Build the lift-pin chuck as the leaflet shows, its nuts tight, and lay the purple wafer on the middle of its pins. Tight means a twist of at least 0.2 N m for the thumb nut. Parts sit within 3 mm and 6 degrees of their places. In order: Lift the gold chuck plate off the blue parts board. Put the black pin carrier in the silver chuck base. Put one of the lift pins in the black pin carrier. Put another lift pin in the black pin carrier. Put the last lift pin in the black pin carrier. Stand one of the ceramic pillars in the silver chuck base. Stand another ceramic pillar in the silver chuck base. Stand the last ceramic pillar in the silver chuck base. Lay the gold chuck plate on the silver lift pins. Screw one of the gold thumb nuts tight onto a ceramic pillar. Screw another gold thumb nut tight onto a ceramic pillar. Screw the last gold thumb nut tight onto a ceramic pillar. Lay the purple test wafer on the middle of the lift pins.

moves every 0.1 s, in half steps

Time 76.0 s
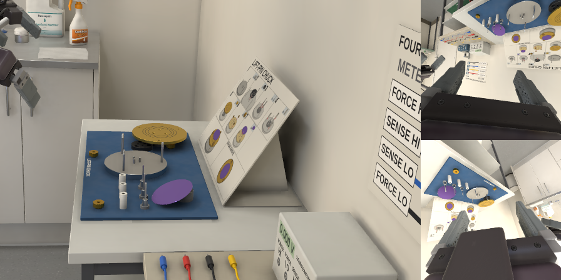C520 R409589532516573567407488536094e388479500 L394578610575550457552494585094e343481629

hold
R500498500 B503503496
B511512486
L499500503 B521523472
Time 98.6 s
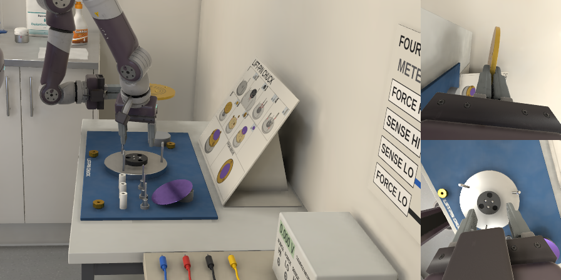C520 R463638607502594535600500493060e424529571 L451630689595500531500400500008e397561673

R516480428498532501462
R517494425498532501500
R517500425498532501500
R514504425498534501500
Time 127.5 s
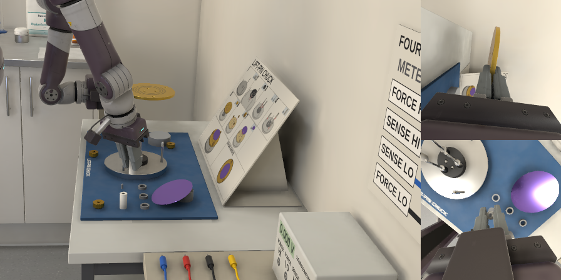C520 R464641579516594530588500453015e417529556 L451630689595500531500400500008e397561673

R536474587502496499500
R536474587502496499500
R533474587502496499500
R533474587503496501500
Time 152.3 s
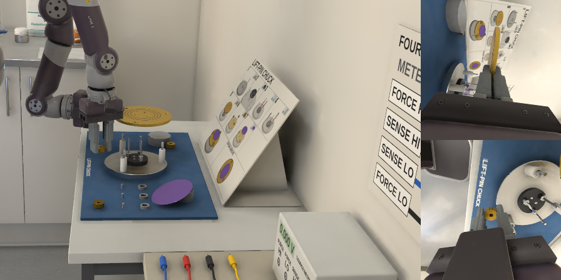C520 R442642597500600501583500555024e416522580 L451632639599499483499400500008e403565651

R532464398497492499500 L497498393501520497500
R531466401497492499500e503480430 L497500397501520497500
R525472417497492499500e499486442 L498504419501516497500
R518478439497494499500e503488462 L497508446499510496500
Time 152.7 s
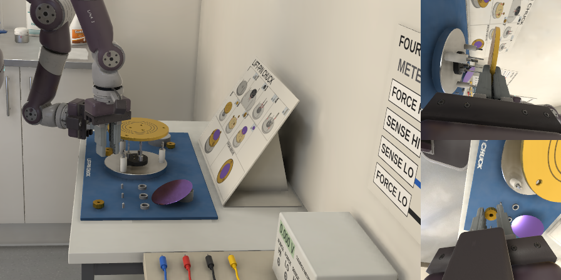C520 R448636577500600501580499560024e417517566 L451633618596499471499400500008e404566634

R510484469 L497504475498506497500
L498500494
R498498501
hold
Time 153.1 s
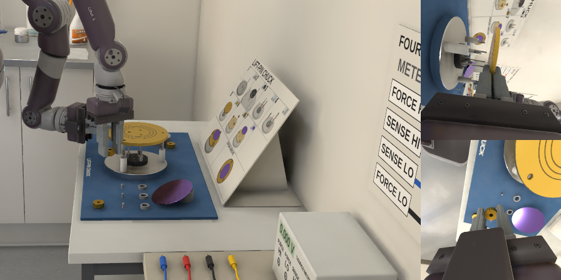C520 R450634573500600500579500561024e417516564 L451634615595499468499400500008e404567632

L497496499
hold
L497500499
L497506499
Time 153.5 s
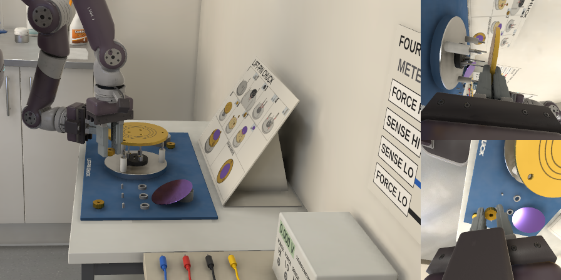C520 R450634573500600500579500561024e417516564 L451634615595499468499400500008e404567632

L498510501
L498512501
L496512501
L497512499
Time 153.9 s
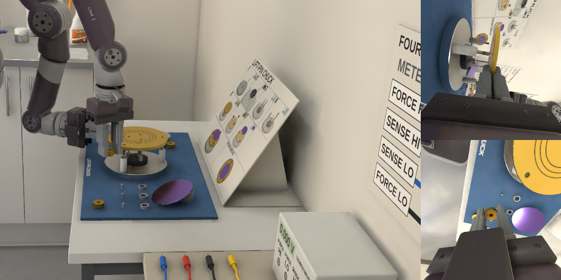C520 R450634573500600500579500561024e417516564 L451637615595499468499400501008e404570632

L497516499
L497520499
L497522499500500500500
L497516499
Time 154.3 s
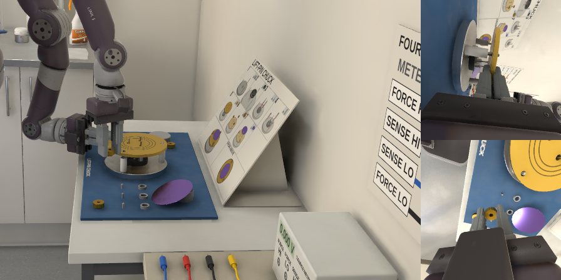C520 R450634573500600500579500561024e417516564 L451642615595499469499400500008e403575632

L497510499
hold
hold
hold
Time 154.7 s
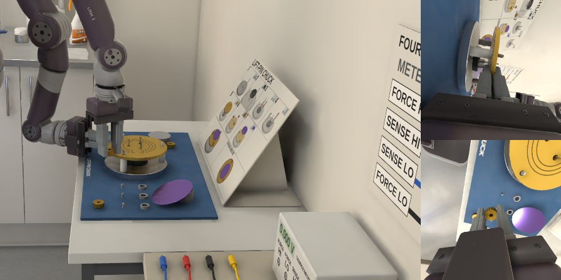C520 R450634573500600500579500561024e417516564 L451643615595499469499400500008e403576632

L497498499500500500510
hold
hold
hold
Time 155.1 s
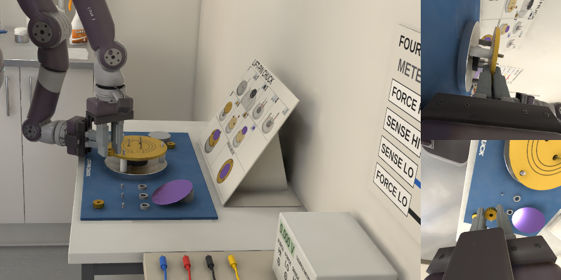C520 R450634573500600500579500561024e417516564 L451643615595499469499400500008e403576632

hold
hold
R501498504 L496500501
R504500524 L482498505
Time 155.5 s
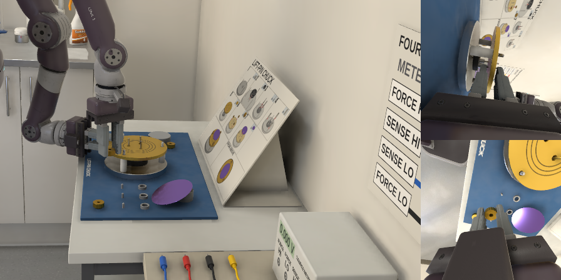C520 R450634574500600500579500561024e417516564 L450644615595499469499400500018e403576632

R510502546 L465496512
R517504574 L457490515
R521506587 L458482517500500500500
R519510577 L469460526499498503500
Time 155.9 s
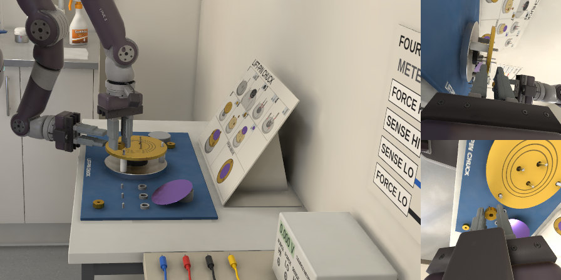C520 R454636589500600499579501561024e419520572 L442641618595500469500400500018e402575634

R511512555e505516518 L482444541500496507512e516440547
R505506528 L489448568504494512500
R500502510 L490462592504492517500
L488472606503490518500
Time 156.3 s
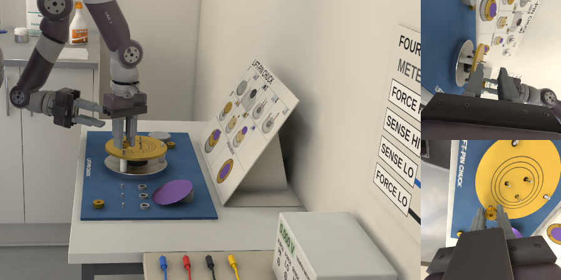C520 R456637595500600500579500561024e420523576 L440632632596509473509400498030e403561651

L488474610504490519500
L488474610504490519500
L489474607505490521500
L489474607505490521500
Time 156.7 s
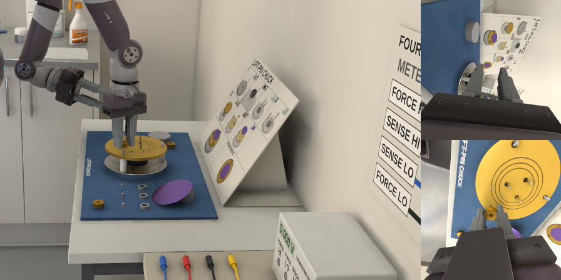C520 R455637595500600500579500561024e420523576 L437627658595526482526404497030e392546675

L488474610505490521500
L487476611505490521500
L487478608505490521500
L489480590504492519500
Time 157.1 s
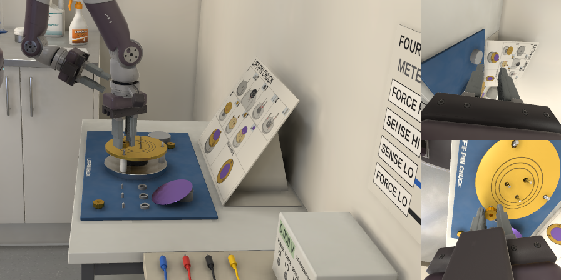C520 R456637595500600500579500561024e420523576 L434623678591539488539408496030e380531684

L492484566503492515500
L496490537
L497494514502498503500
hold
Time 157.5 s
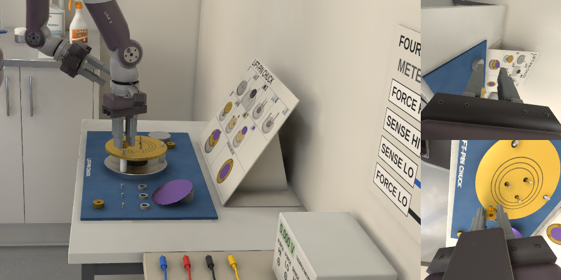C520 R456637595500600500579500561024e420523576 L433621688589545492545411496030e377526685

hold
R499500496501500502500
R500504493504500502500
R499508496
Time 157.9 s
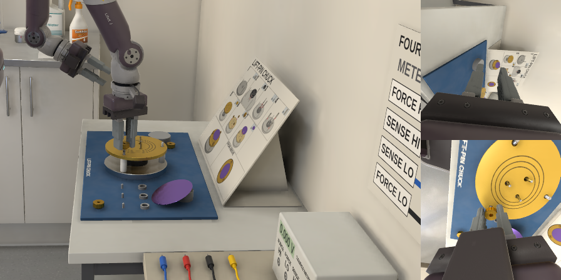C520 R456638594499600501579500561023e420524576 L433621688589545492545411496030e377526685

R498508497
R499508498
R499508498
R498510497
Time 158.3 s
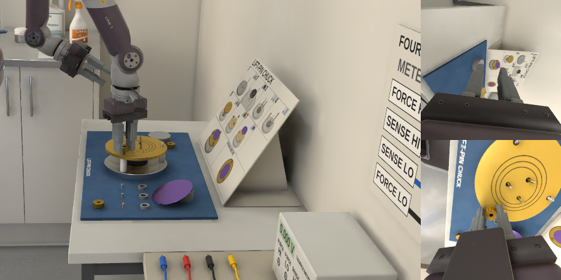C520 R456640595499600501579500561023e421525576 L433621688589545492545411496030e377526685

R498508497500508500504
R498504497500546500500
R498502497500588500500
R498502497501610502500
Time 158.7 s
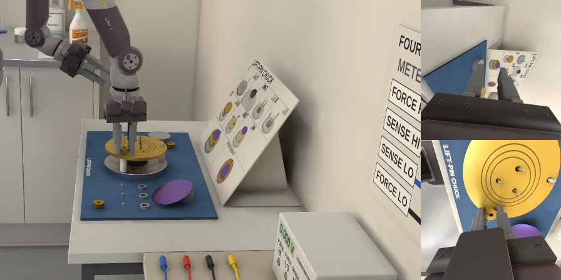C520 R456641595500600501597500522023e421526576 L433621688589545492545411496030e377526685

R498502497501616502500
R498502497501616502500
R498502497501616502500
R498502497501616502500
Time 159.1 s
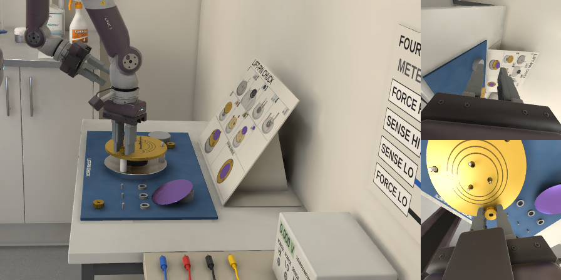C520 R456641595500600501581500442023e421526576 L433621688589545492545411496030e377526685

R498502497501614502500
R498502497501614502500
R498502497502616503500
R498502497502616503500
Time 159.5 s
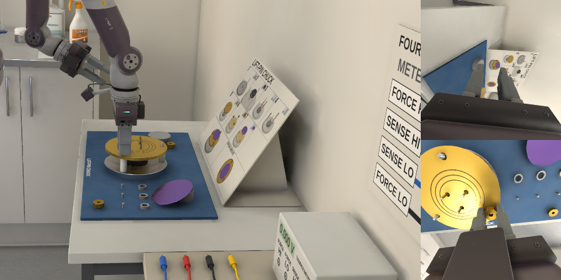C520 R456641595500600501511501401023e422526577 L433621688589545492545411496030e377526685

R498502497501616502500
R498502497500616500500
R498502497500616500500
R498502497501614502500
